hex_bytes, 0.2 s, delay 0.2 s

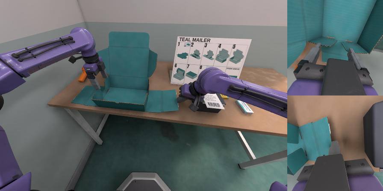R 195 386 356, -22 90 38, 95 28 -11, 0. L -240 322 442, 1 100 5, -14 5 -99, 90. Base. Head 1 45. Camera 424, 0 70 71, 100 0 0

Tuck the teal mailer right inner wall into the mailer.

86A63772B87579783AFFF8008008008008008000AB800800800800800
